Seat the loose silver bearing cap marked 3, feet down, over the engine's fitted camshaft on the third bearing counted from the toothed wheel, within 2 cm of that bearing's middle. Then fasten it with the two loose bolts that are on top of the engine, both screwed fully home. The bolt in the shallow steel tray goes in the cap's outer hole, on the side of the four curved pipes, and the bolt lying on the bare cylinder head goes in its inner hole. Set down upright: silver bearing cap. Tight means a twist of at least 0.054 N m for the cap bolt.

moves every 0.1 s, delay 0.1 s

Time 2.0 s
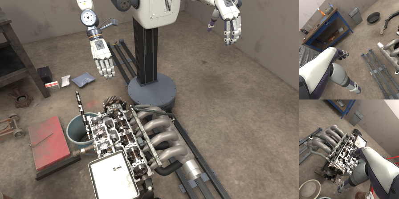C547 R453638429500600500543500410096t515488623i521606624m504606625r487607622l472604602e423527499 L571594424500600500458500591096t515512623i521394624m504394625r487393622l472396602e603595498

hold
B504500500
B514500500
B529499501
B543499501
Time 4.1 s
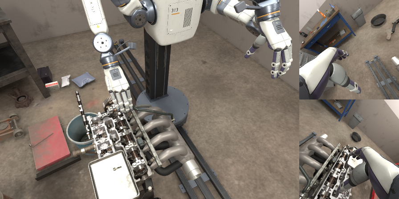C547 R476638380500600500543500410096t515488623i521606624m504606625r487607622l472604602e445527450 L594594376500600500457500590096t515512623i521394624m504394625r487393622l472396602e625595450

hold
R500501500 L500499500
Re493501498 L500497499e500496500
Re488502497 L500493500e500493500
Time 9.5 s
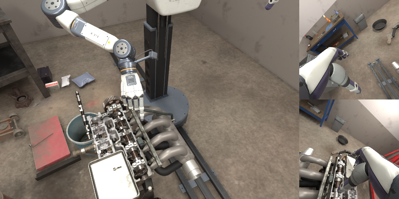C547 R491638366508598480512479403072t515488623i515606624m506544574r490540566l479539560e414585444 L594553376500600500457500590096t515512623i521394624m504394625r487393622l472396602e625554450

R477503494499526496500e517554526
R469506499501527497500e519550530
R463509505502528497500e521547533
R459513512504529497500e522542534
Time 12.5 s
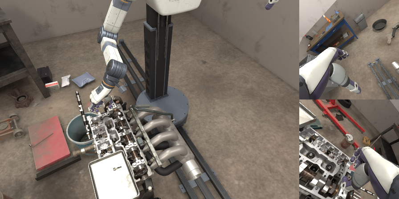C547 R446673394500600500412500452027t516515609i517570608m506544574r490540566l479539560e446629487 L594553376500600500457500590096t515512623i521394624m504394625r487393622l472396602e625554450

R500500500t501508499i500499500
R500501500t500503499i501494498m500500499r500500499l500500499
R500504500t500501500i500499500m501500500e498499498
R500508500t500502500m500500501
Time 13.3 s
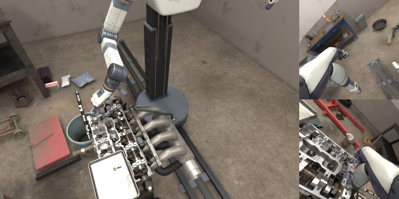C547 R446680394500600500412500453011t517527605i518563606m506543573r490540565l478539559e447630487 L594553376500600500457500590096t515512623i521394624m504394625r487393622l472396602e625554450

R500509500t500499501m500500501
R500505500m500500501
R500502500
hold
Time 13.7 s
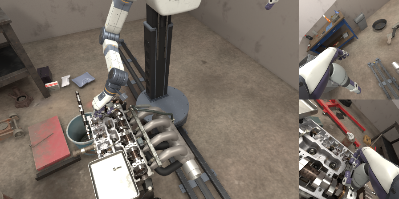C547 R446684393500600500412500453014t517527606i518568608m506543574r490540566l478539560e448630487 L594553376500600500457500590096t515512623i521394624m504394625r487393622l472396602e625554450

hold
Rt500505500i500495500
hold
Ri500495500
Ri500495500
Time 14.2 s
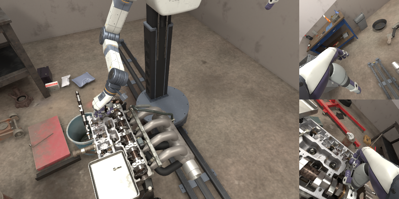C547 R446684394500600500412500453008t517531606i518564608m506543574r490540566l478539560e448630487 L594553376500600500457500590096t515512623i521394624m504394625r487393622l472396602e625554450

Ri500495500
Rt500498500i500499500
Rt501501498i501498498m500500499r500500499l501500499
Rt501504497i501496496m500500497r500500497l501500497
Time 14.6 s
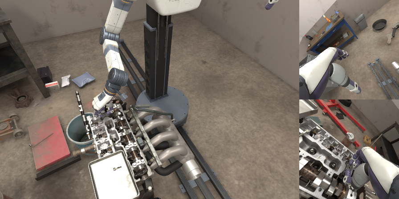C547 R446684394500600500412500453007t517530607i518561608m506543574r490540566l478539560e448630487 L594553376500600500457500590096t515512623i521394624m504394625r487393622l472396602e625554450

Rt501507497i501494496
Ri501494497m500500497r500500497l501500497
Rt500504499i501494498m500500497r500500497l501500498
Rt500502499i501496499m500500497l500500498
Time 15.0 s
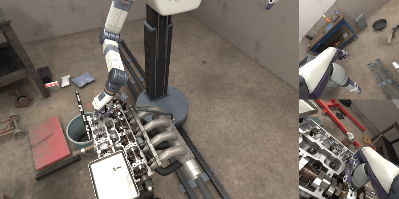C547 R446684394500600500412500453005t518532606i518561607m506543571r490540563l479539556e448630487 L594553376500600500457500590096t515512623i521394624m504394625r487393622l472396602e625554450

Rm500500497r500500497l500500498
Rm500500497l500500498
Rm500500497r500501498l500501498
R500499500
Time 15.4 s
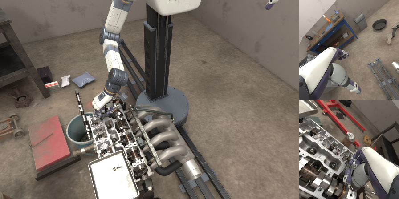C547 R446684394500600500412500453005t518532606i518561608m506544567r490540560l479540554e448630487 L594553376500600500457500590096t515512623i521394624m504394625r487393622l472396602e625554450

R500496500
R500489500m500501499r500501499
R500479500e493496498
R504475496
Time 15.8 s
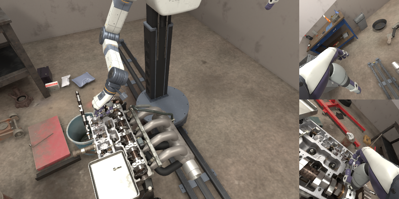C547 R446681394500600500412500453005t518532606i518561608m506544565r490541558l479540553e446630487 L594553376500600500457500590096t515512623i521394624m504394625r487393622l472396602e625554450

R514480488501501500500
R524488480501502500500
R532495474500502500500
R536498471500503500500
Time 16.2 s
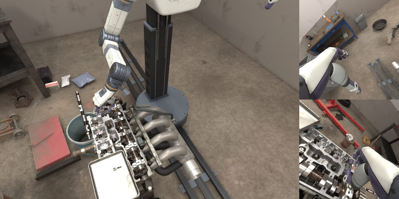C547 R453673388500600500411500455006t518532606i518561608m506544565r490541558l479540553e451632477 L594553376500600500457500590096t515512623i521394624m504394625r487393622l472396602e625554450

R537499470500503500500e527508462
R536500471500503500500e526505464
R532502474t499502499i500495498r500501500
R525506480500501500500t499501499i500496498r500501499
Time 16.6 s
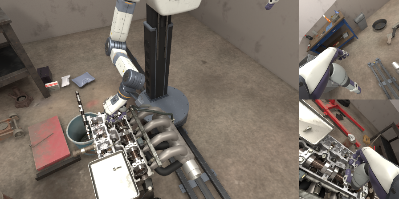C547 R469673374500600500409500459006t518532606i518561608m506544565r490542558l479540553e462635462 L594553376500600500457500590096t515512623i521394624m504394625r487393622l472396602e625554450

R513510489
R504511497
hold
hold
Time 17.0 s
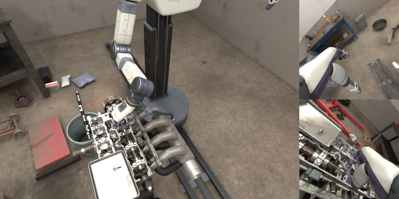C547 R472677371500600500409500459006t518532606i518561608m506544565r490542558l479540553e465635460 L594553376500600500457500590096t515512623i521394624m504394625r487393622l472396602e625554450

hold
hold
R500505500
R499509500
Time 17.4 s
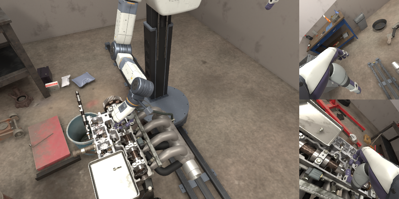C547 R472678371500600500409500459006t518532606i518561608m506544565r490542558l479540553e465635460 L594553376500600500457500590096t515512623i521394624m504394625r487393622l472396602e625554450

R499511501500501500500
R499510501
R500510500
R500511501t500502499
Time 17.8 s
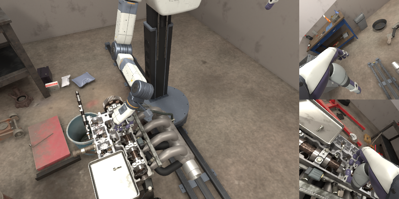C547 R472681371500600499408500460006t518532606i518561607m506544565r490542558l479540553e466635460 L594553376500600500457500590096t515512623i521394624m504394625r487393622l472396602e625554450

R500510501t500503498i501495498l500501499
R500510503t500504498i501494498m500500499r499501499
Rt500505498i501493499l500501499
Rt501506497i501492498m500501498
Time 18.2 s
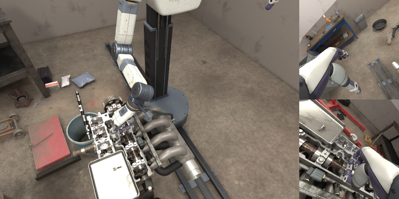C547 R472683370500600499409499459006t517532606i518562607m506544564r490543557l478542552e467636460 L594553376500600500457500590096t515512623i521394624m504394625r487393622l472396602e625554450

Rr500500499l500500499
hold
R499505504
R500503503
R500500502
R500499503
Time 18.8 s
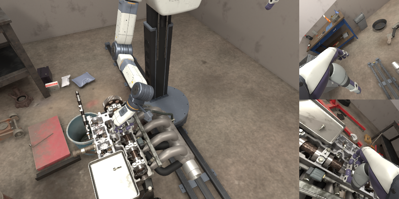C547 R472683370500600499409500459007t517532607i519561607m506545563r490543556l478542551e467636460 L594553376500600500457500590096t515512623i521394624m504394625r487393622l472396602e625554450

R499499504
R498499505
R498499506
R499498504t500505497i501494498
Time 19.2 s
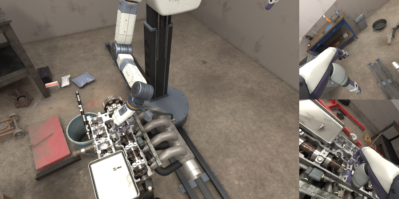C547 R472682372500600500409500460006t518532606i518561608m506545563r490543556l478542551e466636461 L594553376500600500457500590096t515512623i521394624m504394625r487393622l472396602e625554450

R498499504t500506497i501493497
R498500505i501492497
R498500505t500507496i501491496
R498501505
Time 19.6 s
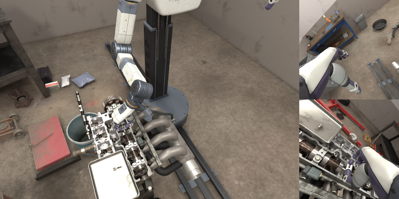C547 R471681373500600499409500460006t518532606i518561608m506545563r490543556l478542551e465636462 L594553376500600500457500590096t515512623i521394624m504394625r487393622l472396602e625554450

R498502505
R498501505t500507497
R499499503
R500497499
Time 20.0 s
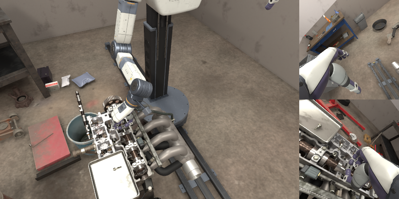C547 R471680374500600499409500459006t518532606i518561608m506545563r490543556l478542551e465636463 L594553376500600500457500590096t515512623i521394624m504394625r487393622l472396602e625554450

R502495495
R503495493t500504498i501493497
R503497494t500502499i501495498
R502499496m500499501r500500501l501500501
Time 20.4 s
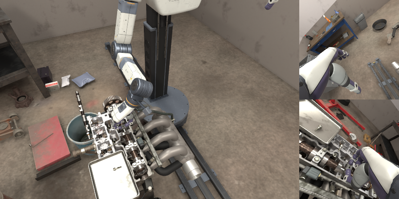C547 R472679372500600500408500460006t518532606i518561609m506545563r490543556l478542551e466636461 L594553376500600500457500590096t515512623i521394624m504394625r487393622l472396602e625554450

Rm500499502
hold
hold
R500500500499500499500
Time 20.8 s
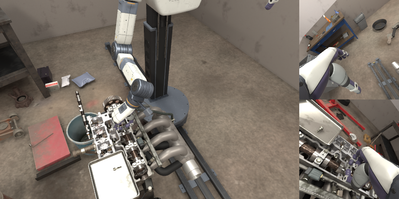C547 R472679371500600500408500460006t518532607i518561609m506544565r490543557l478542552e466636460 L594553376500600500457500590096t515512623i521394624m504394625r487393622l472396602e625554450

R500500500498500498500e495499503
R500500500495501496500
R499500500493501494500
R499501501492501492500
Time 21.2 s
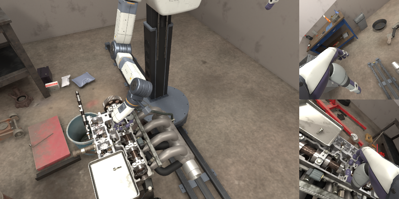C547 R472679371505600494408502461006t518532607i518560609m506544565r490543557l478542552e465636463 L594553376500600500457500590096t515512623i521394624m504394625r487393622l472396602e625554450

R499501501492501492500
R500501501492502492500
R500500500492501493500
R500501501494501495500
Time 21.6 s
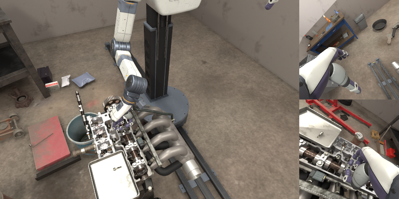C547 R472679371516597482408508462006t518532607i518561609m506544565r490543557l478542552e464636470 L594553376500600500457500590096t515512623i521394624m504394625r487393622l472396602e625554450

R500500500496501497500
hold
hold
R500500500
hold
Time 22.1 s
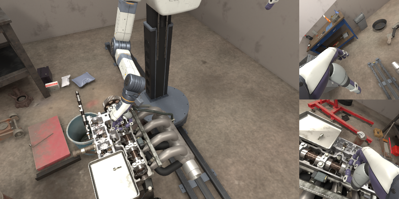C547 R473679371518596478408509462006t518532607i518561609m506544565r490543557l478542552e464636471 L594553376500600500457500590096t515512623i521394624m504394625r487393622l472396602e625554450

hold
R500502500
R500504501
R500505501
R499506501
R500506500
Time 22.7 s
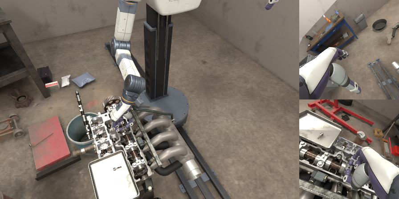C547 R473681371518596478408509462006t518532607i518561609m506544565r490543557l478542552e464637472 L594553376500600500457500590096t515512623i521394624m504394625r487393622l472396602e625554450

R500506500
R500505499
R500505500
R500504500
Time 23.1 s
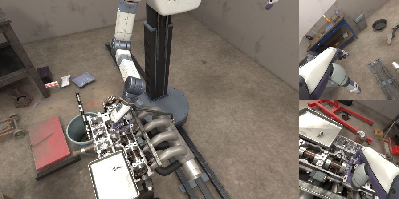C547 R472683371518596478408509462006t518532607i518560609m506544565r490543557l478542552e464637472 L594553376500600500457500590096t515512623i521394624m504394625r487393622l472396602e625554450

hold
Ri501495497r500500501
R500502500
Rt500503498
Rt500504498i501494497m500500499r500500499
Rt500505497i501493496l500500499
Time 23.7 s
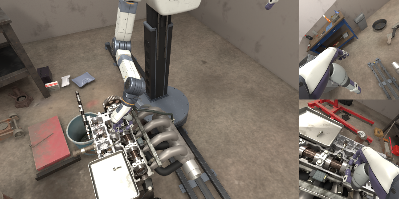C547 R472684371518596478408509462006t518532607i518561608m506544564r490543557l478541552e464637472 L594553376500600500457500590096t515512623i521394624m504394625r487393622l472396602e625554450

Rt500504498i501494497
Rt500501499i500498499l501500500
R500501500t500499500i500501500m500500501r500500501l500500501
Rt500496500i500503500
Rt500494500i500506500
Rt499493502i499507500m500499504r500498503l500500501
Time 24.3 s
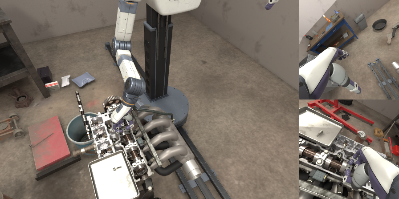C547 R472684371518596478408509462011t518528606i518563608m506544565r490543558l478541552e464637472 L594553376500600500457500590096t515512623i521394624m504394625r487393622l472396602e625554450

Rt499498500m500500506r500498504l501497503
Ri499504500m500500506r500499503l501499503
Ri499503500m500500505r500500502
Rm500500504r500500502l500500502
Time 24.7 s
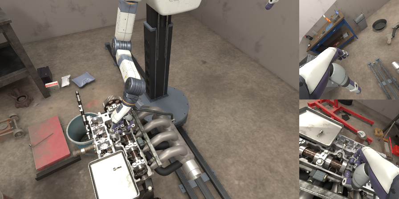C547 R473684371518596478408509462015t517526606i517568607m506544572r490541562l479540555e465637472 L594553376500600500457500590096t515512623i521394624m504394625r487393622l472396602e625554450

Rr500500502
Rr500500502l500500502
R500498500r500500502l500500502
R500493500501499501500r500500502
R500487499503499502500i500499500
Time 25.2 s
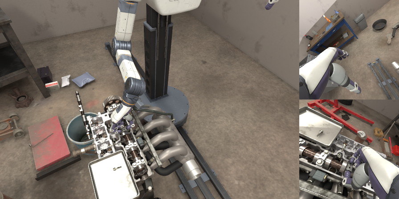C547 R473683371518596479408509462016t517526606i517569608m506544574r490541565l478540558e464637472 L594553376500600500457500590096t515512623i521394624m504394625r487393622l472396602e625554450

R501484499507499506500l501500501e498498484
R501484499510499509500
R501485499511498511500i500499500
R501487499511498510500
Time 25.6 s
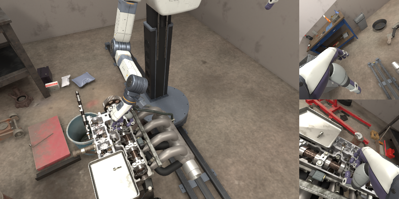C547 R472677371509599489408504461015t517526606i517568607m506544574r490541565l479540559e464636464 L594553376500600500457500590096t515512623i521394624m504394625r487393622l472396602e625554450

R500490499508499507500
R500494499505500504500
R500497500503500502500
hold
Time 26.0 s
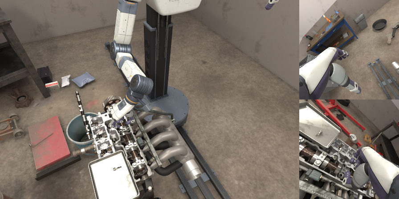C547 R472673371501600499408500460015t517526606i517568607m506544574r490541566l479540559e465635459 L594553376500600500457500590096t515512623i521394624m504394625r487393622l472396602e625554450

R500500500
hold
Rt501505500i501495500
R500500498500497500500
R499500495500494500500
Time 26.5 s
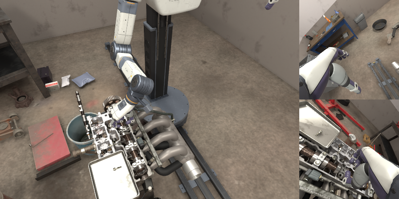C547 R472673371500600500409500459010t518530606i518564608m506544574r490541566l479540559e465635459 L594553376500600500457500590096t515512623i521394624m504394625r487393622l472396602e625554450

R498501490500490500500t500499500i500499500
R497501485500486500500t500501499i500497499m500500499r500500499l500500499
R497501482499483500500t500498500i500499500m500499500r500499500l500500501
R497501482499482500500t500502499i500496499m500500499r500500499l500500499
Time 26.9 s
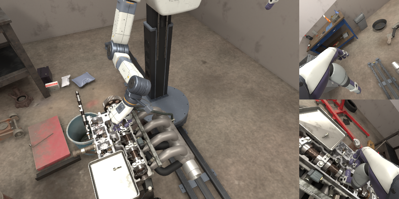C547 R471674365500600500418500443007t518531606i518562607m507544573r490541565l479540559e460633457 L594553376500600500457500590096t515512623i521394624m504394625r487393622l472396602e625554450

R497501482500481500500t500501501i500501501m500500501r500500501l500500501
R496500481500481500500r500500501e480490492
R496500481500481500500e480489491
R497501481499482499500
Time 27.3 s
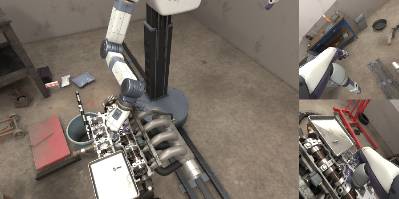C547 R469674357499600500440500420007t518531607i518562608m507544574r490540566l479539560e453629454 L594553376500600500457500590096t515512623i521394624m504394625r487393622l472396602e625554450

R497501481499482499500
R497500482500481500500
R497500482500481500500
R497501481500481499500
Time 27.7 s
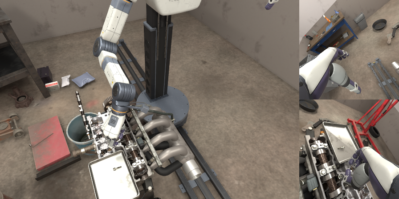C547 R468674350499600501460500408007t518531607i518562608m507544574r490540566l479539560e447625450 L594553376500600500457500590096t515512623i521394624m504394625r487393622l472396602e625554450

R496501481500482499500
R496500481499481500500
R497501482499481500500
R497500481500481500500
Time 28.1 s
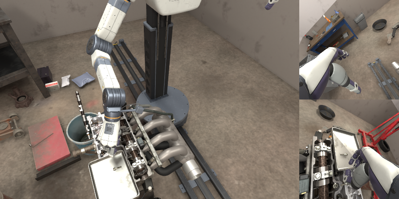C547 R467675342500600500486500401007t518531607i518562608m507544574r490540566l479540560e442619445 L594553376500600500457500590096t515512623i521394624m504394625r487393622l472396602e625554450

R497501481500482499500
R496501481500482499500
R496502481500481500500
R496502480499481500500
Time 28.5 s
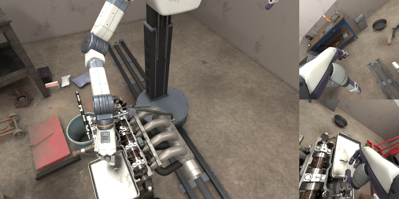C547 R465675334500600501513501401007t518531607i518562608m507544574r490540566l479540560e440613436 L594553376500600500457500590096t515512623i521394624m504394625r487393622l472396602e625554450

R496505479499482500500
R496508479500483500500
R498507483500487500500
R499505489499491500500
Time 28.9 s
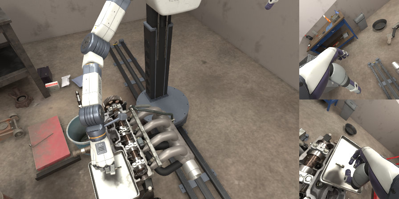C547 R463678326500600501536501407007t518531607i518562608m507544574r490540566l479540560e446609426 L594553376500600500457500590096t515512623i521394624m504394625r487393622l472396602e625554450

R499503495499495500500
hold
hold
hold
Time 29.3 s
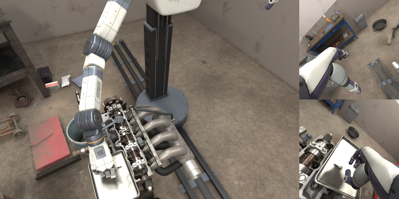C547 R463679325500600500540500408007t518531607i518562608m507544574r490540566l479540560e448609425 L594553376500600500457500590096t515512623i521394624m504394625r487393622l472396602e625554450

R502504500
R503509501
R504514502500499500500
R504516502
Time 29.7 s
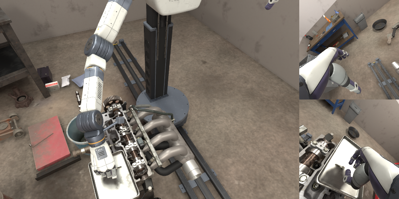C547 R464682325500600500540500408007t518531607i518562608m507544574r490540566l479540560e450610424 L594553376500600500457500590096t515512623i521394624m504394625r487393622l472396602e625554450

R503514501500499500500
R501511500
R499507500
R500504500
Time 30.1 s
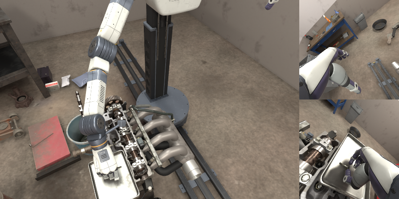C547 R465687325500600500541500409007t518531607i518562608m507544574r490540566l479540560e453610423 L594553376500600500457500590096t515512623i521394624m504394625r487393622l472396602e625554450

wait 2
R500500500
hold
Rt500505500i500495500
hold
